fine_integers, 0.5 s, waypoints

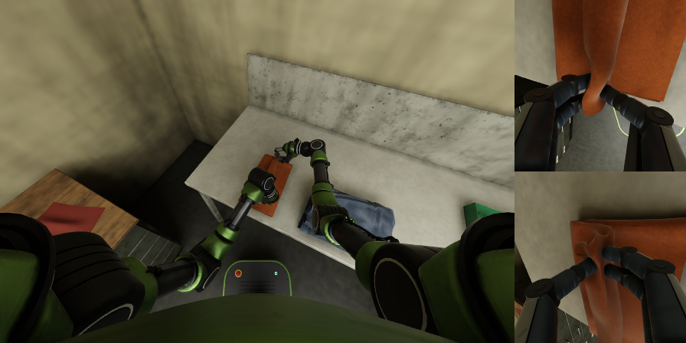R 692 -123 87, 24 44 -86, -34 -79 -50, 3, tips 0 -10 143, 12 10 144, -12 10 144. L 438 -15 87, 22 27 -94, -38 -86 -34, 4, tips 0 7 142, 12 -14 146, -12 -13 146. Base. Head 0 57. Camera 104 -1 862, 54 0 -84, 0 -100 0
69156,-12325,8731,-25708,5477,-1977,334,0,-1015,14279,1151,1042,14446,-1152,1016,14441,43753,-1536,8749,-27440,6038,-2317,382,0,744,14198,1151,-1357,14646,-1151,-1340,14635,0,0,0,-8,10011

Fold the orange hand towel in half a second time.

71159,-8327,11731,-26263,5652,-1793,0,0,340,13584,1152,-70,14006,-1151,-60,13966,44755,964,11749,-28010,5697,-3209,0,0,-502,13591,1151,186,13995,-1152,206,13981,-20,-17,0,20,10009
